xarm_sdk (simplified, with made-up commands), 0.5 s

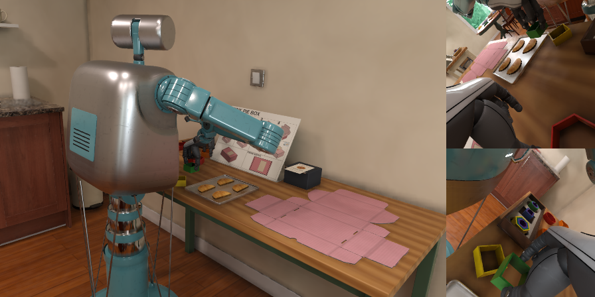R 286 -44 82, 0 0 -100, 0 100 0, 26, tips 15 18 125, 15 74 125, 7 44 63. L 512 100 67, 0 0 -100, 34 94 0, 42, tips 15 -8 124, 15 -85 125, 6 -43 74. Base. Camera -630 -1107 562, 69 67 -28, 70 -71 4
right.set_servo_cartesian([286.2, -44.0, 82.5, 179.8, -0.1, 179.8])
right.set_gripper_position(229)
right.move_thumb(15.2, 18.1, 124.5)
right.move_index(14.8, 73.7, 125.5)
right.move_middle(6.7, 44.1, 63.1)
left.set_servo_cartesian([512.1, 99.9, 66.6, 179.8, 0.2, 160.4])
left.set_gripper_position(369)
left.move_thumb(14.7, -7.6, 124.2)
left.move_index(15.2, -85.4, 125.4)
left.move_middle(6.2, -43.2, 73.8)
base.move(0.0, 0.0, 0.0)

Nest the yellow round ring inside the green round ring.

right.set_servo_cartesian([286.3, -44.1, 82.4, 179.8, -0.1, 179.8])
right.set_gripper_position(99)
right.move_thumb(16.1, 32.1, 122.4)
right.move_index(16.3, 60.2, 123.1)
right.move_middle(6.7, 44.2, 63.0)
left.set_servo_cartesian([512.1, 100.0, 66.6, 179.8, 0.2, 160.4])
left.set_gripper_position(368)
left.move_thumb(14.7, -7.4, 124.1)
left.move_index(15.2, -85.6, 125.4)
left.move_middle(6.2, -43.2, 73.9)
base.move(-11.6, 146.5, -0.1)
